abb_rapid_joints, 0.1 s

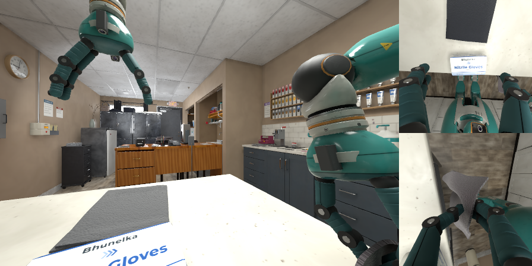R joints 105 90 -100 134 -72 77 59, 270 -278 962, -24 -1 -97, -97 -1 24, 0, tips 0 -10 146, 12 5 147, -12 10 148. L joints 118 39 -72 67 -72 106 -33, 504 53 1184, 0 0 -100, 0 -100 0, 126, tips 0 75 145, 12 -74 147, -12 -74 147. Torso joints 479. Head -20 0. Camera 193 -30 1106, 94 -33 0, -33 -94 0
T_ROB_R: MoveAbsJ [104.8,89.7,-100.3,134.4,-72.0,77.2,59.0], vmax, fine, tool0;
T_ROB_R: g_MoveTo 0.4;
T_ROB_R: Set_thumb [0.0,-10.0,146.2];
T_ROB_R: Set_index [11.5,5.3,147.4];
T_ROB_R: Set_middle [-11.5,9.7,147.8];
T_ROB_L: MoveAbsJ [118.0,38.6,-71.7,66.8,-71.9,105.9,-32.9], vmax, fine, tool0;
T_ROB_L: g_MoveTo 126.1;
T_ROB_L: Set_thumb [0.0,75.1,145.4];
T_ROB_L: Set_index [11.5,-74.0,146.6];
T_ROB_L: Set_middle [-11.5,-74.0,146.6];
Set_torso [478.6];
Set_head [-19.5,-0.2];

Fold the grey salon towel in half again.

T_ROB_R: MoveAbsJ [100.0,86.3,-101.9,132.2,-75.4,74.2,58.9], vmax, fine, tool0;
T_ROB_R: g_MoveTo 0.0;
T_ROB_R: Set_thumb [0.0,5.9,138.8];
T_ROB_R: Set_index [11.5,-7.0,141.6];
T_ROB_R: Set_middle [-11.5,-3.1,141.6];
T_ROB_L: MoveAbsJ [117.9,38.6,-71.7,66.9,-71.9,105.9,-32.8], vmax, fine, tool0;
